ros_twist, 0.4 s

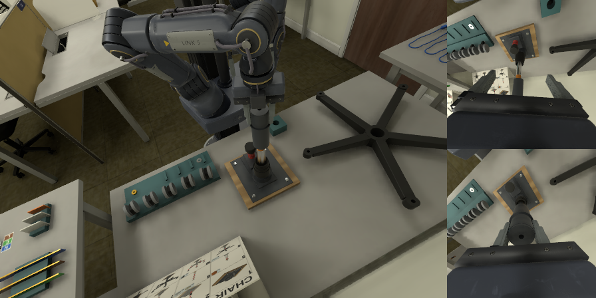R 447 -185 1027, 0 0 -100, 66 75 0, 45. L 282 -69 1014, 43 -29 -85, 55 83 0, 110. Base. Camera 737 -421 1426, -56 22 -80, 57 80 -18

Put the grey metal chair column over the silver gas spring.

right_twist: {linear: {x: -0.005, y: -0.004, z: -0.014}, angular: {x: 0.00, y: 0.00, z: 0.00}}
right_gripper: {position: 0.040}
left_twist: {linear: {x: 0.000, y: 0.000, z: 0.000}, angular: {x: 0.00, y: 0.00, z: 0.00}}
left_gripper: {position: 0.109}
cmd_vel: {linear: {x: 0.000, y: 0.000}, angular: {z: 0.000}}
